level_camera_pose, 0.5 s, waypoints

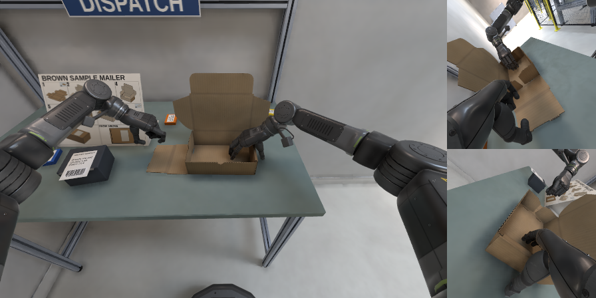R 92 493 462, -2 100 5, -100 -3 2, 96, tips 15 -12 123, 21 105 124, 4 106 125, -13 106 121, -28 104 102. L -257 434 470, 11 99 0, -99 11 1, 30, tips 16 -16 107, 16 -78 108, 6 -44 74, -10 -40 66, -22 -39 60. Base. Head -1 42. Camera 508, 0 70 72, 100 0 0
R523623366498600505400497502096t500500500i500500500m500500500r500500500l500500500 L436609368511599500401511501030t500500500i500500500m500500500r500500500l500500500 B500500500 E500500

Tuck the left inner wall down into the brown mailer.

R524627365503600503400503502096t500500499i500500501m499498502 L433624368512599500401512501030t500501500i500501500
